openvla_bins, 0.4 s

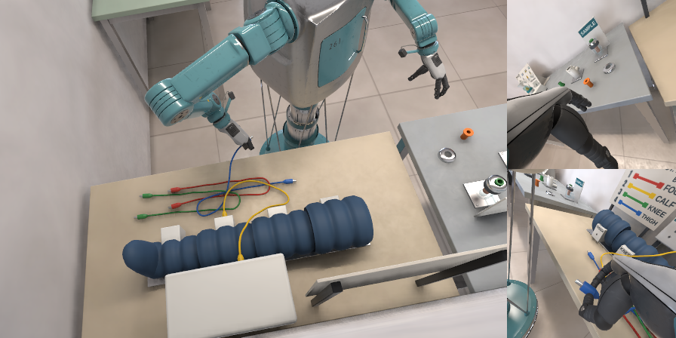R -28 -95 1224, 24 30 92, 62 69 -38, 4, tips 18 33 106, 18 60 108, 6 45 63. L 636 -306 1212, 7 44 90, -68 -64 36, 96, tips 15 12 123, 21 -106 124, 4 -106 125. Base. Camera 1928, -7 -44 -90

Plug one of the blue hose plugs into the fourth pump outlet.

128 128 128 128 128 128 0 128 128 128 128 128 128 128 128 128 128 128 128 128 128 128 255 128 128 128 128 128 128 128 128 128 113 87 93
